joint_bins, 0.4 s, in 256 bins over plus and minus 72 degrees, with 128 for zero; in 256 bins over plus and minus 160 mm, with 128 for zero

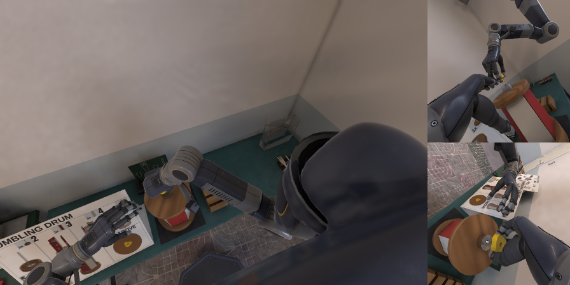R joints 48 13 -78 115 19 -82 -50, 402 -47 301, 36 -22 -91, 21 97 -15, 35, tips 17 23 126, 22 73 126, 3 74 128, -10 40 66, -21 39 60. L joints 6 3 18 70 84 -102 -107, 380 93 243, 15 -77 -62, -13 61 -78, 96, tips 15 12 123, 21 -106 124, 4 -106 125, -13 -107 122, -28 -104 102. Torso joints 793. Base. Camera 95 -42 886, 50 -34 -79, -56 -83 0

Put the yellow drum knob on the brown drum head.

128 128 128 128 128 128 128 53 128 128 128 128 128 128 128 128 128 128 128 128 128 128 128 124 130 125 120 129 134 121 255 128 128 128 128 128 128 128 128 128 128 128 128 128 128 128 128 128 128 128
